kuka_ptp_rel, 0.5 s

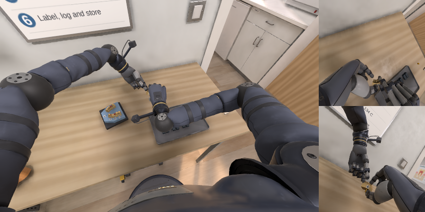R joints 62 34 -101 120 -25 -94 104, 540 -89 79, 70 -2 -71, 71 -10 70, 10, tips 15 28 125, 15 63 126, 7 44 68, -10 42 60, -22 40 55. L joints 86 5 -105 45 133 -70 37, 565 -66 85, -76 -44 -48, -62 26 74, 11, tips 15 -29 124, 15 -66 125, 7 -43 74, -10 -40 66, -21 -39 59. Torso joints 729. Base. Camera 121 -19 551, 56 -15 -81, -26 -97 0

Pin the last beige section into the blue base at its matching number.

R: GRIP(0.0)
L: PTP_REL {A1 -0.36, A2 0.16, A3 -0.48, A4 3.74, A5 -1.20, A6 2.05, A7 2.56}
L: GRIP(11.0)
